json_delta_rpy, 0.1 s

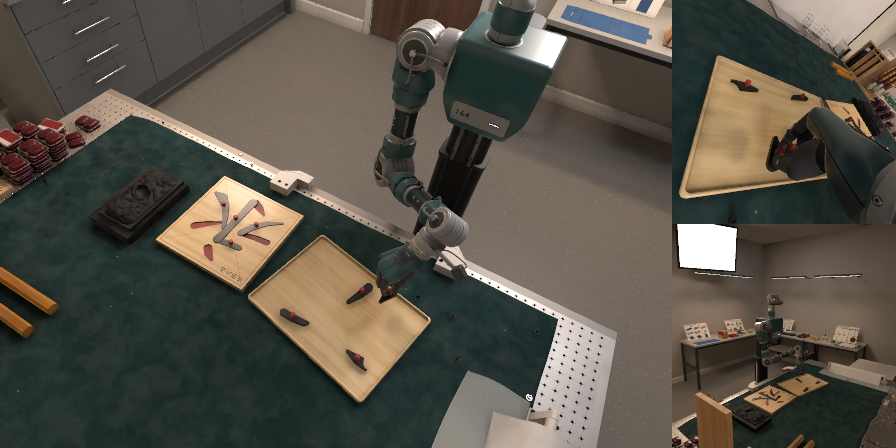R 441 5 873, 4 -3 -100, 77 -63 5, 1, tips 15 35 125, 16 58 126, 7 44 68, -10 41 60, -21 40 55. Base. Camera 1005 107 1811, -56 -26 -78, -50 86 7

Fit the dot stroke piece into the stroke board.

{"arm": {"grip": 0.00}}
